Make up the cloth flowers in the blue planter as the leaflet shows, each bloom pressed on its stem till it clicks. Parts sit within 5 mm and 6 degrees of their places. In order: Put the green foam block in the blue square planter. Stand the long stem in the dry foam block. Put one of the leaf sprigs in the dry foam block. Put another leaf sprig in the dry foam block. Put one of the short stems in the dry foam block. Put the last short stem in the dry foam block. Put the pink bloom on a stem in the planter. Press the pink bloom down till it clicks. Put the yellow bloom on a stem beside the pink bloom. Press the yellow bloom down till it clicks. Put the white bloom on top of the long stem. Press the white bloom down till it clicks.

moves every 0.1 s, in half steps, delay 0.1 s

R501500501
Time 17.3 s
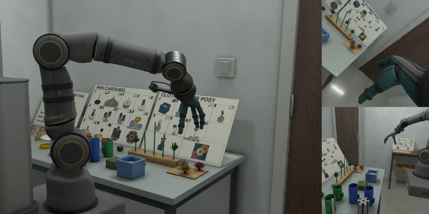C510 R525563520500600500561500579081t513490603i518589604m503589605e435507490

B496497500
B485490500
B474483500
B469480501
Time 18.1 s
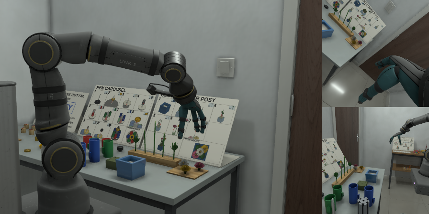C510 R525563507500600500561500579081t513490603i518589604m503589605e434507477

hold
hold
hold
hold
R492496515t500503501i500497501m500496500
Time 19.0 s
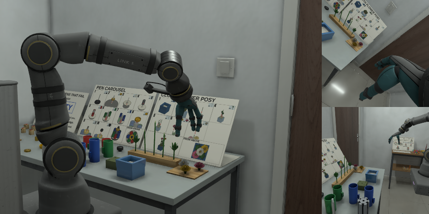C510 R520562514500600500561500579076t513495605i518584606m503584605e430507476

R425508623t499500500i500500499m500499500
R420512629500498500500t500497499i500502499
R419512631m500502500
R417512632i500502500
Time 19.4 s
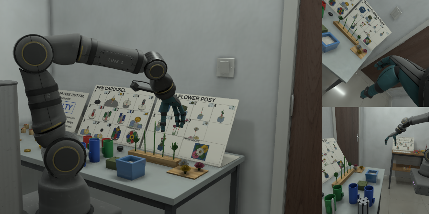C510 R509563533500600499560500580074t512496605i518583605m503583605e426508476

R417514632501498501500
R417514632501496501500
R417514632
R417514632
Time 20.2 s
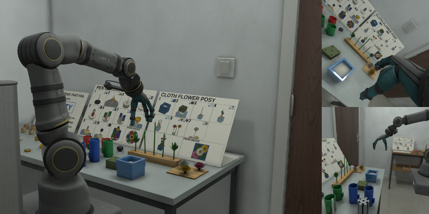C510 R483568573500600498558501581076t513495604i518584605m503584605e431507484

R417518632
R420524629504498502500
R425536628506498500500
R432560619
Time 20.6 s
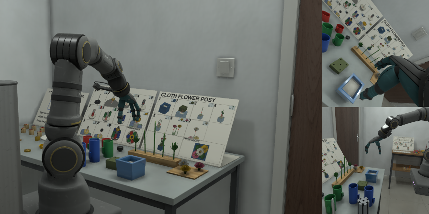C510 R471571592499600498557502582076t513495604i518584605m503584605e452508493

R438590608
R449618587501498499500
R460634566
R472642544
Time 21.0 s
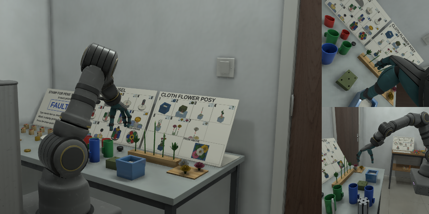C510 R462586607500600500556501583076t513495604i518584605m503584605e462516510

R483636526e512548567
R491614514
R498586504
R500554500
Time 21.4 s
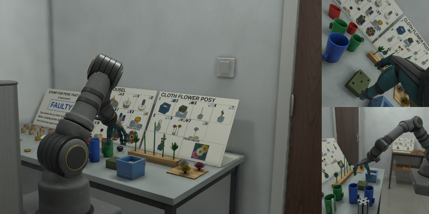C510 R460604611500600500556500583076t513495604i518584605m503584605e464523519

hold
hold
hold
hold
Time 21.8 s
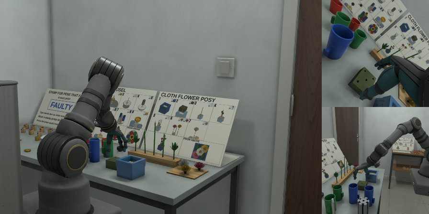C510 R460608611500600500556500583076t513495604i518584605m503584605e464524520

hold
hold
hold
hold
R504498499
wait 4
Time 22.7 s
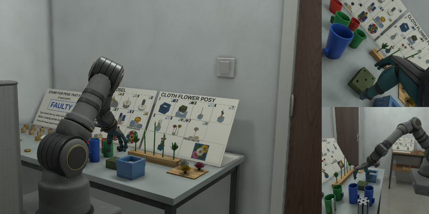C510 R460608611500600500556500583076t513495604i518584605m503584605e464524520

R501508499
R499518499501498501500
R499530499
R499536499
R501538499
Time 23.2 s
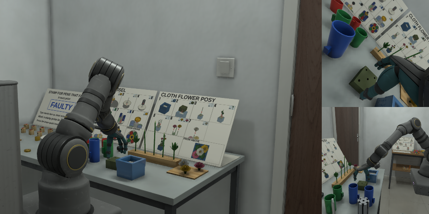C510 R460611611500600500555500583076t513495604i518584605m503584605e464525521

R501534499
hold
hold
R501504499
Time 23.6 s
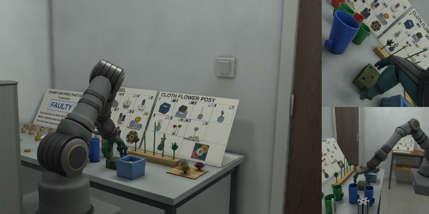C510 R460616611500600500555500583076t513495604i518584605m503584605e464526523

hold
hold
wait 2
Rt500506500i500495500m500495500
hold
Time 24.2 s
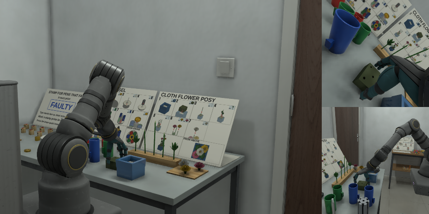C510 R460616611500600500555500583073t513497604i518582605m503582605e464526523

Rt500505500i500495500m500495500
Rt500505500i500495500m500495500
Rt500506500i500495500m500495500
Rt500506500i500495500m500495500
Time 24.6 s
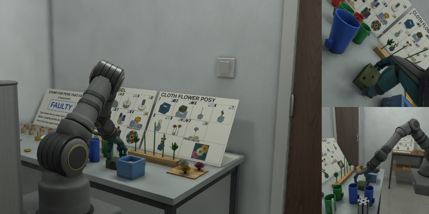C510 R460616611500600500555500583059t513504604i518575605m504576605e464526523

Rt500505500i500495500m500495500
Rt500500501i500499500m500495500
Rt500505500i500498500m500499500
Rt500512500i500495500m500499500
Rt501517499i500492500m500497500
Rt501515499i500491500m500496499
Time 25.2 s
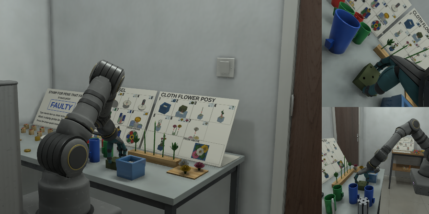C510 R460616611500600500555500583054t513507605i518573605m504574605e464526523

Ri500490500m500494499
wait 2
R501484499
R501466499
R503434497
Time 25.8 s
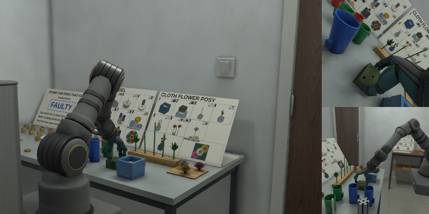C510 R460614611499600500555500583053t513507605i518573605m504573605e464526522

R503406494499502499500
R508382488497502497500e494460452
R515370478496502496500e491456443
R526370460496504496500e488452430
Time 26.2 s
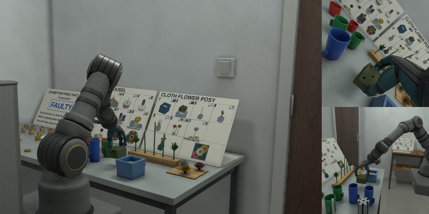C510 R461599609501600500556500583053t513507605i518573605m504573605e463520516

R538378444496504496500
R550402422496504496500
R561432407495504494500
R562476405
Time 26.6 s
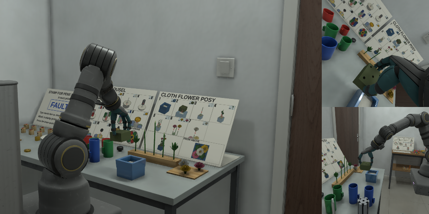C510 R467583599503600498558500582053t513507605i518573605m504573605e459512502

R559516414496504496500
R547556433496504496500
R533580453496504496500
R518582473
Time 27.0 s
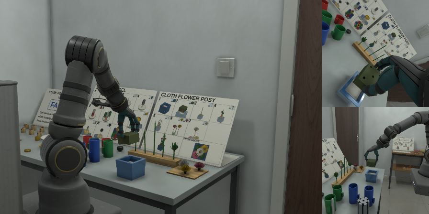C510 R475587588506600496559500581053t513507605i518573605m504573605e454509495

R511568485
R505544493
hold
hold
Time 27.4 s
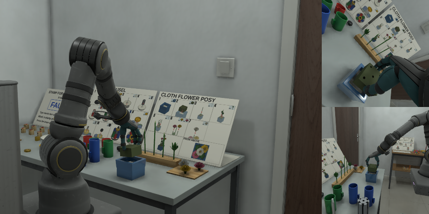C510 R476596586507600495560500580053t513507605i518573605m504573605e456510498

hold
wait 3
R503504500501500501500
R503508500504502504500
R504512499
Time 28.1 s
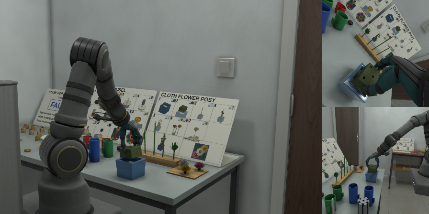C510 R476597586506600495560500580053t513507605i518573605m504573605e456510498

R503512500
R503510500
R501510501
R499508501
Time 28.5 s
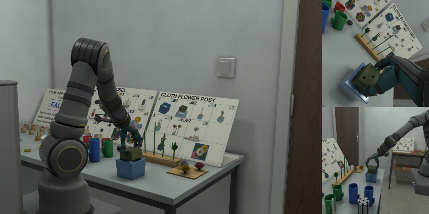C510 R476598586505600497560500580053t513507605i518573605m504573605e457510498

R497506503
R497506503
R499506501
R500508500
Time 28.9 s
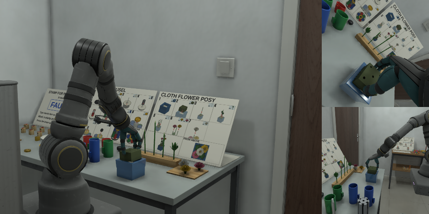C510 R476600587505600497560500580053t513507605i518573605m504573605e457511499

R501510499503500503500
R506514497505500509500
R507516496508500512500
R509520495508500512500
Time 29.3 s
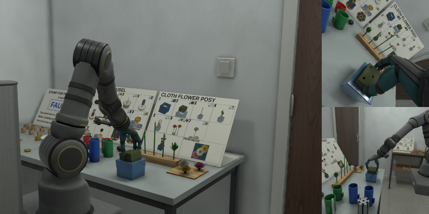C510 R476601586503600498560500580053t513507605i518573606m503573605e458511499

R506522495508500509500
R504518496
hold
hold
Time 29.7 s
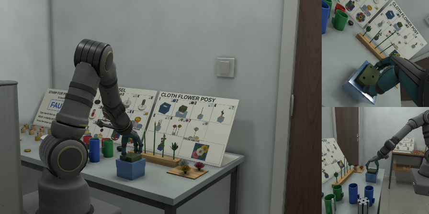C510 R477604586498600502560500580053t513507605i518573606m503573605e459511499

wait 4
Rt501507500i499495500m500498500
Rt499500500i500499500m500499500
Rt500499500i500501500m500501500
Rt500499500i500502500m500502500
Rt500498500i500502500m500502500
Rt500497500i500503500m500503500
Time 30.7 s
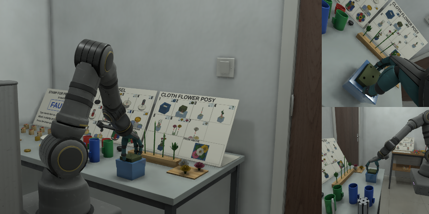C510 R476605586498600502560500580059t513504605i518575605m503576605e459511499

Rt500493500i500506500m500506500
Ri500505500m500505500
hold
hold
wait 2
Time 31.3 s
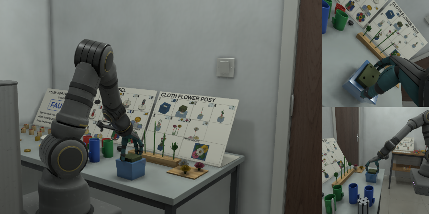C510 R477605586498600502560500580070t512498605i518581606m503581605e459511499

R503488500
R503476500e501496486
R503458500
R503446503
R503446506501500499500
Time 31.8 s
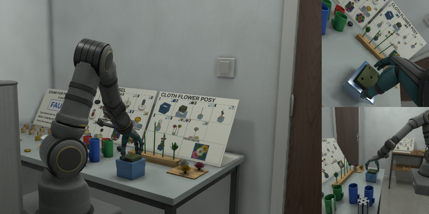C510 R477601586498600502560499580070t512498605i518581606m503581605e458510497

R503454506
hold
hold
hold
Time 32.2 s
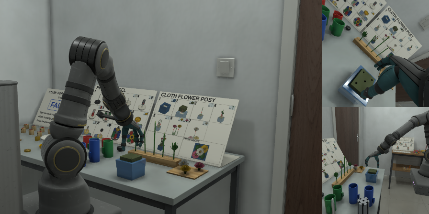C510 R477595587498600503560499580070t512498605i518581606m503581605e456509495

hold
hold
Rm500499500
Rt500498500i498503500m500488498
Rt500495499i496506499m500467485
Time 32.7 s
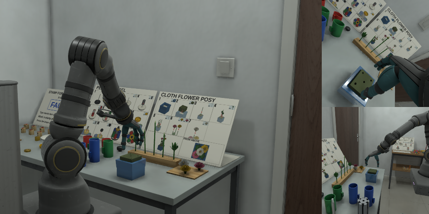C510 R477594587499600503560499580070t512497605i518582606m503577605e456509495

Rt500493499i495507499m501462470
Rt500494499m502472462
hold
hold
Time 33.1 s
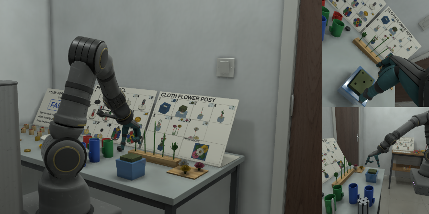C510 R477594587499600503560499580060t512490603i513587604m505537567e456509495

Rm500499496
Ri500502499
R503490503501500499500t500505501i500494501
R505478509t500511501i500489501
R513460523504500496500t500512501i500490500
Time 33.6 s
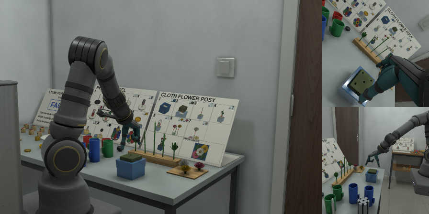C510 R477594587499600503560498580054t513493604i513582606m505537563e456509495

R523444544506500495500t500512500i500494499
R535436568509500492500t500511500i500493499
R545436591510500491500t500511500i500490500
R554442607512502489500t500511500i500489500
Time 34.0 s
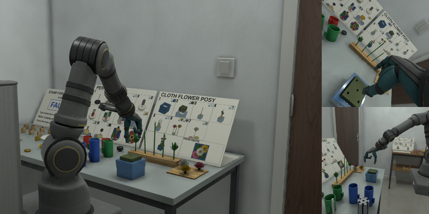C510 R480586594502600506560494580033t513508605i513571605m505537563e459511497

R557448616513502488500t500509500i500488500
R560450619513502488500t500509500i500487500
R561452620512502486500t500509500i500487500
R560456616512502486500t500511500i500493500
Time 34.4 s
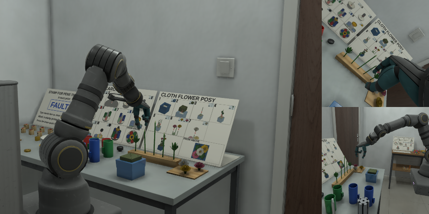C510 R489577611507599512560486579014t513519605i513556606m505536563e467518509

R554468607510500488500t500507500i500497499e529572585
R544486587510500491500t501509497i502488496m500500499
R532506562t500502500i500498500m501500500
R520514536t500505499i500497499
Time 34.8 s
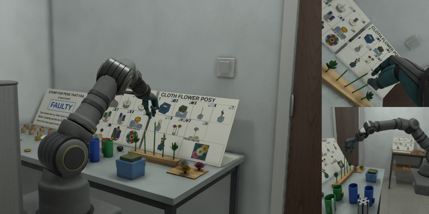C510 R497573628513598517560479577000t513530604i514544604m505536562e471528520

R511512517t501514495i502489495m500500498
Rt499500500i500502500m499500500
R501502501501500499500t501505498i501495498m500500499
Rt500497502i499505502m500500501
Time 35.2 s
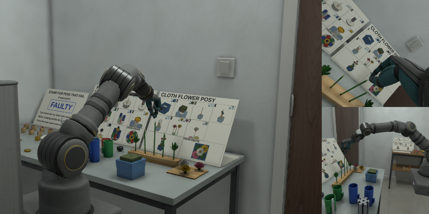C510 R499575631514597518559478577000t513533603i514544604m505536562e471530522

R500500500t500504499i500498499m500500499
Rt501512496i502490496m500500498
Rt500498501i500503501m500500501
hold
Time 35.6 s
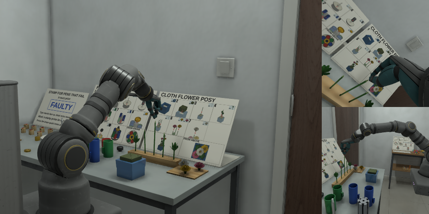C510 R499575631514597518559477577000t513535603i515543604m505537560e471530522

Rt500496501
Ri499502501
hold
hold
Rt500493500m500497504
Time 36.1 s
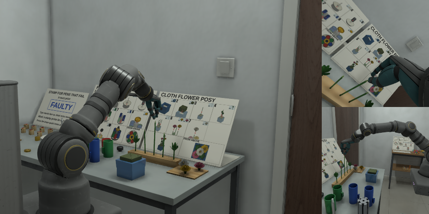C510 R499575631514597518559477577000t513531604i513548606m505536562e471530522

Rm499501507
Rm499501508
Rm500501507
Rm500500506
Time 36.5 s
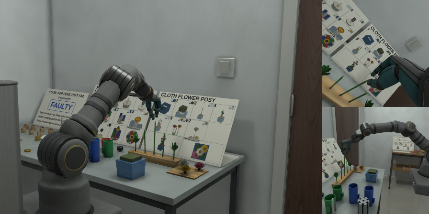C510 R499575631514597518559477577005t512524604i513548606m505536571e471530522

Rm500499505
Rm500499505
Rm500500505
Rm500500506
Rm500500506
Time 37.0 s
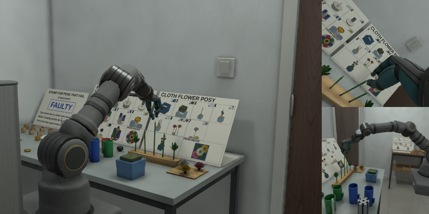C510 R499575631514597518559477577005t513524604i513548606m505535579e471530522

Rm500500505
Rm500501506
Rm500501506
Rm499502506
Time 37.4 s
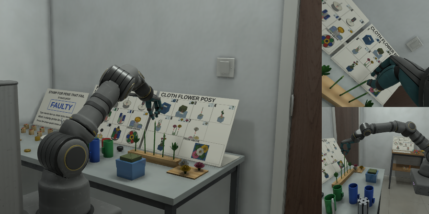C510 R499575631514597518559477577005t513524604i513548606m505536587e471530522

Rm499502505
Rm499502505
Rm500502505
Rm500502505
